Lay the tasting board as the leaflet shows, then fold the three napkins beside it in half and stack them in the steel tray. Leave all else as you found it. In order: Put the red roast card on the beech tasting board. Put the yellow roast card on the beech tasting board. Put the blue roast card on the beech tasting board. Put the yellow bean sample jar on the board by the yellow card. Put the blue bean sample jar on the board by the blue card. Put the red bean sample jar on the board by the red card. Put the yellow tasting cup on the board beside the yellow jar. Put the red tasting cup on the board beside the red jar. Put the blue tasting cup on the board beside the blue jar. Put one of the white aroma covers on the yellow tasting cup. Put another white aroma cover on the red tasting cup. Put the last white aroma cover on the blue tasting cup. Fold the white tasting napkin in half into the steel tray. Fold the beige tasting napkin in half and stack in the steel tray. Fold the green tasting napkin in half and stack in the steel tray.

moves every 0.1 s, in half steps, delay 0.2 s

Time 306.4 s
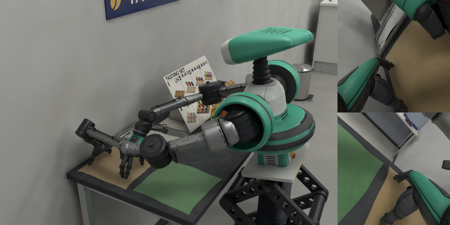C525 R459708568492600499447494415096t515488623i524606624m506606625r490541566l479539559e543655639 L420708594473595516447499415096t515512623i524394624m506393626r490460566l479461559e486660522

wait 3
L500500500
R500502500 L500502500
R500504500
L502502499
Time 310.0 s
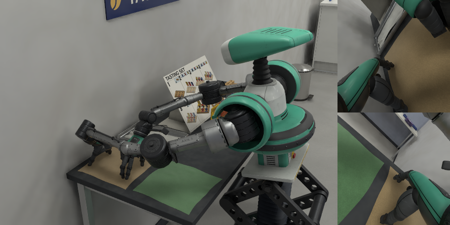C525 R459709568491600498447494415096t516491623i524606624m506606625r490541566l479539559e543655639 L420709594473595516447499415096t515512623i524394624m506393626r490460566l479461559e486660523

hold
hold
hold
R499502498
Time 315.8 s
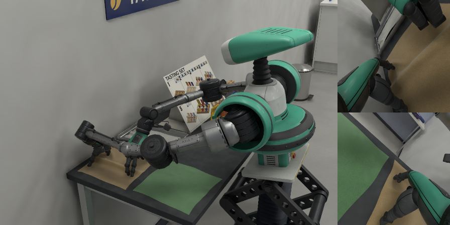C525 R464709575498600507447504415096t515488623i524606624m506606625r490541566l479539559e544654643 L420709593474595516447500415096t515513623i523403626m506393626r490460566l479461559e486661522

Li501498500
Li501500501
hold
Rm500501500 Li501498499
R502504504 Li501496499
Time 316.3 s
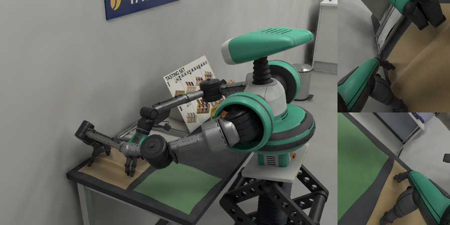C525 R464709575498600506447504415096t515488623i524606624m506606625r490541566l479539559e544654643 L420709593474595516447500415096t515513623i523403627m506393626r490460566l479461559e486661522

R503504505 L499502498i501495498
R505504509 L497502495
R506502511 L495502496i501496499
R506502511m500498501 L495502496
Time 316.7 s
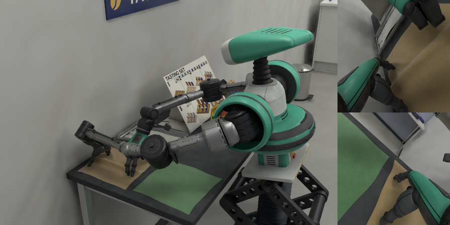C525 R464709575497600506447504415096t515488623i524606624m506607625r490541566l479539559e544654643 L420709593474595516447500415096t515513623i523402626m506393626r490460566l479461559e486661522

R507504510 L498500496i501500500
R506504508m500496501 L497502495i501502500
R506504511 L497502495
R506502511501500497500m500493501 L496502493i500503501
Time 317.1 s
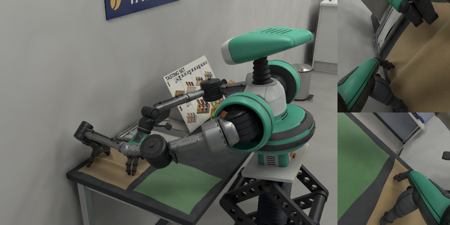C525 R465709577497600506447504415096t515488623i524606624m506610625r490541566l479539559e545654645 L419709592474595516447500416096t515513623i524398625m506393626r490460566l479461559e486661522

R506504511 L494502494i500504501
R506504511m500493502 L495502496i500507502
R506504511m500493502 L495500496
R506504511i499499500m501492502 L496502493i499509502
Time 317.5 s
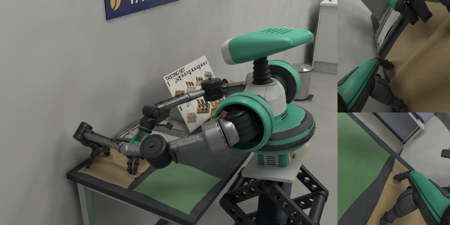C525 R466709578498600506448504415096t515488623i524606624m506609625r490541566l479539559e546655647 L418709591474595516447500415096t515513623i524397625m506393626r490460566l479461559e486660522

R506504511m501491502 L496504493
R505504509 L495504496
Ri500501500m500491501 L496504497i500508502
Rm500491501
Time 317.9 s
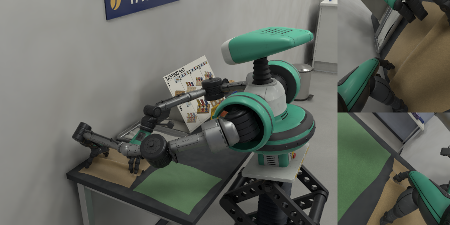C525 R467709580498600506448504415096t515488623i523605624m506609625r490541566l479539559e547655649 L418709590474595517446500416096t515513623i523401626m506393626r490460566l479461559e486660522

Rm500491501
hold
R499502503m500492501 Li501506501
R499492503500500500500 L497494499
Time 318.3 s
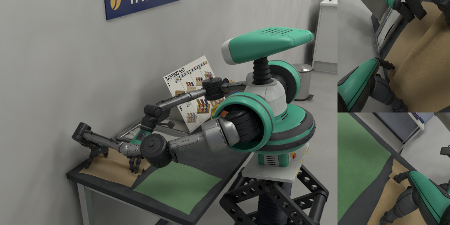C525 R467709580498600506448504415096t515488623i523606624m506606625r490541566l479539559e547655649 L418709590474595517446500416096t515513623i523402626m506393626r490460566l479461559e486660523

R499480503 L497484499
R500472500498500501500m500499500 L500476500
R501470497496500502500m500506500 L503472501i500491498
R502482499m500507499 L502480499i500488497
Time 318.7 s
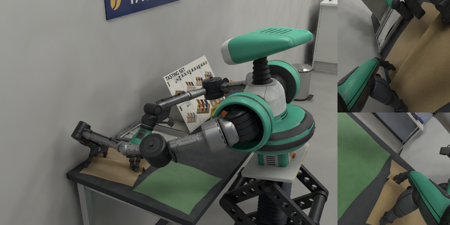C525 R467706581497600505448503415096t515488623i523606624m506599626r490541566l479539559e547654650 L417707589474595516447500415096t515513623i524407627m506393626r490460566l479461559e486660522

Li500489497
hold
Rm500501500 Li500498500
L501498502i500499500
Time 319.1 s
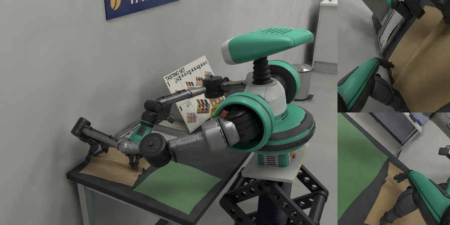C525 R467703581497600504448501415096t515488623i523606624m506606625r490541566l479539559e547653651 L418704589473595516447499415096t515513623i524396624m506393626r490460566l479461559e486659521

hold
R502498499
R501498497
hold
hold
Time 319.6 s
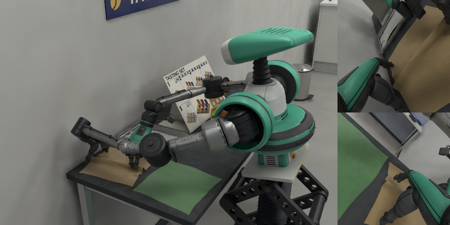C525 R467703580497600504448502415096t515488623i523606624m506606625r490541566l479539559e547653651 L418704590473595516447499415096t515513623i524394624m506393626r490460566l479461559e485659521

hold
R499498498t500505501i500495501m500495500 L503500501t500495501i500508501m500505499
R497498495t500510501i500490501m500489500 L505498504t500489501i500514501m500511499
R494498489500498500500t500511501i500488501m500488500 L505498509500498500500t500489501i500514501m500511500
R491498484t500513500i501488500m500488500 L507498512t500488500i500512500m500513500
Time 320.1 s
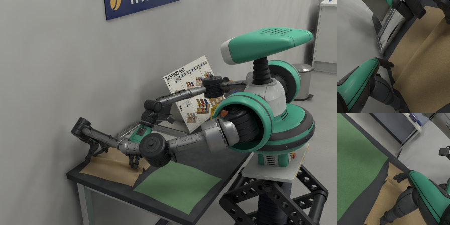C525 R467703580497600504448502415096t515489623i523605625m506606625r490541566l479539559e547653650 L418704590473595516446499416096t515512623i524396625m506394626r490460566l479461559e486659521

R489498479500498500500t500512500i501489500m500488500 L509498516500498500500t500488500i500512500m500513500
R487498475t500513500i500489500m500488500 L509496518t500487500i500511500m500512500
R488498477498496501500t500514500i500489500m500488500 L509498518502496499500t500486500i500512500m500512500
R490498481t500513500i500488500m500488500 L509500516t500488500i500512500m500512500
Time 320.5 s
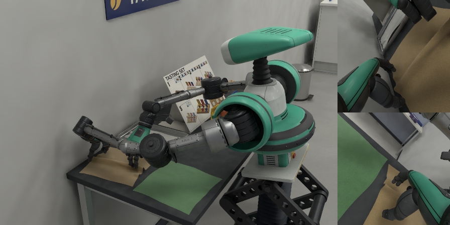C525 R466703577497600504449502414070t515504624i524589626m506590625r490541566l479539559e545653647 L419703592473595516448499415069t515496624i524414626m506411625r490460566l479461559e486659521

R494500485t500510500i500488500m500488500e492490486 L507500510500498500500t500490500i500505500m500512500
R496500493t500501500i500499500m500499500e494484494 L506498506t500492500i500504500m500505500
R498498496t500508499i499496499m500496499r500500498l500500499 Lt500498500i500502500m500504500
Rt500501500i500498500m500497500r500499500l500499500 Lt500498500
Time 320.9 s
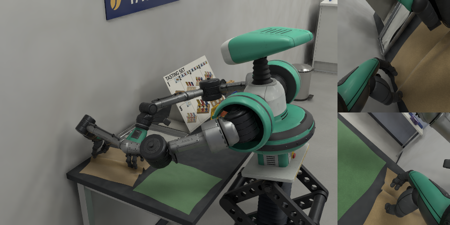C525 R463703573497600503450501413040t515519624i524574626m506575625r490541566l479539559e543652643 L421703595473595516449500414040t515481624i524428626m506426625r490460566l479461559e486660522

Rt499500500i500499500m500499500 Lt500497499i500503499m500504499
Rt500506499i500496499m500496499r500500499l501500500 L500498500t500499500i500501500m500501500
Rt500501500i500499500m500499500r500500501l501500500 Lt500496500i500502500m500502500
Rt501505499i500497499m500497499r500501500 Lt500500501i500499500m500499500
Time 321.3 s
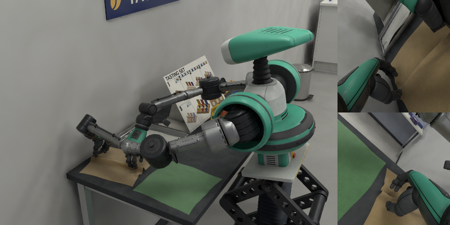C525 R463703572497600503450501413034t515522624i524572625m506571625r490540566l478539559e543651642 L421703595473595515449500414033t515477624i524430625m506430625r490460566l479461559e486660522

Rt501510498i500494499m500495499r500500498l500500498 L500498500i500499500m500499500
Rt500498501i500500501m500501501r500500501l500501500 L500498500
Ri500502501m500502501r500500501l500500501
hold
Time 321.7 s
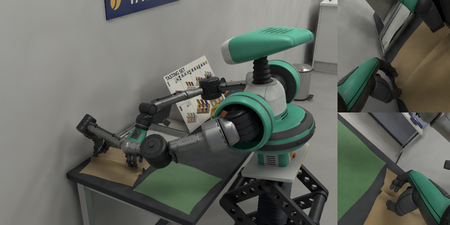C525 R463703572496600503450501413026t516528623i524568624m506568624r490540565l479539559e543651642 L421703595473595515449500414031t515476625i524430625m506430625r490460566l479461559e486660522

hold
R499506503t500499500 L500504496
R499512503 L497512490502500499500
R498518501 L497518490504500498500
